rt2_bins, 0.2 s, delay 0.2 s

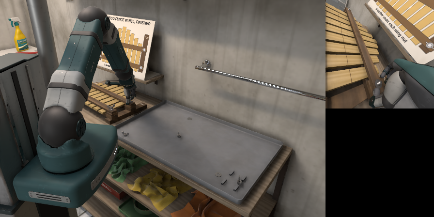R 41 634 64, 0 0 -100, 0 100 0, 20, tips 17 22 107, 17 72 108, 6 44 73. Base. Camera 423 -521 650, -16 87 -46, 98 18 0

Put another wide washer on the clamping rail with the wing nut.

0 128 128 131 128 128 128 199 128 128 128 128 128 128 128 128 128 128 128 128
